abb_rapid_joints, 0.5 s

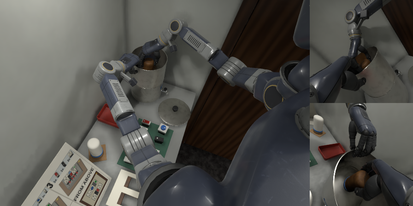R joints 31 59 -48 51 68 -73 -52, 643 -218 949, 1 0 -100, 59 81 0, 44, tips 13 19 124, 21 79 126, 3 78 126, -13 70 121, -28 72 109. L joints -21 50 12 44 50 -64 -72, 626 -128 970, 15 -44 -89, -28 84 -46, 0, tips 15 -39 124, 21 -53 125, 4 -55 124, -13 -65 120, -26 -78 109. Torso joints 653. Base. Camera 100 284 1638, 40 -43 -81, -64 -76 9
T_ROB_R: MoveAbsJ [30.7,59.1,-47.6,50.5,68.0,-72.5,-52.4], vmax, fine, tool0;
T_ROB_R: g_MoveTo 44.1;
T_ROB_R: Set_thumb [13.3,19.4,124.1];
T_ROB_R: Set_index [20.8,79.1,125.7];
T_ROB_R: Set_middle [3.3,77.9,126.1];
T_ROB_R: Set_ring [-12.6,70.2,121.5];
T_ROB_R: Set_little [-27.6,72.3,109.3];
T_ROB_L: MoveAbsJ [-21.2,50.2,12.3,43.9,50.1,-63.7,-72.5], vmax, fine, tool0;
T_ROB_L: g_MoveTo 0.0;
T_ROB_L: Set_thumb [14.7,-39.1,123.8];
T_ROB_L: Set_index [20.9,-53.0,124.7];
T_ROB_L: Set_middle [4.2,-55.1,124.3];
T_ROB_L: Set_ring [-12.6,-65.3,120.4];
T_ROB_L: Set_little [-26.4,-77.7,108.7];
Set_torso [652.6];
Set_base [0.0,0.0,0.0];

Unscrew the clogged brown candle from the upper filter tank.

T_ROB_R: MoveAbsJ [30.5,59.4,-47.6,50.4,68.1,-73.1,-52.0], vmax, fine, tool0;
T_ROB_R: g_MoveTo 51.5;
T_ROB_R: Set_thumb [13.0,15.2,124.1];
T_ROB_R: Set_index [20.7,83.6,125.7];
T_ROB_R: Set_middle [2.7,82.4,126.1];
T_ROB_R: Set_ring [-12.6,74.3,121.5];
T_ROB_R: Set_little [-27.6,76.4,109.3];
T_ROB_L: MoveAbsJ [-21.3,50.2,12.6,43.5,50.3,-63.1,-72.4], vmax, fine, tool0;
T_ROB_L: Set_thumb [18.3,-62.2,113.8];
T_ROB_L: Set_index [20.3,-45.5,121.8];
T_ROB_L: Set_middle [4.9,-42.9,117.6];
T_ROB_L: Set_ring [-12.5,-61.4,119.2];
T_ROB_L: Set_little [-27.8,-74.3,108.3];
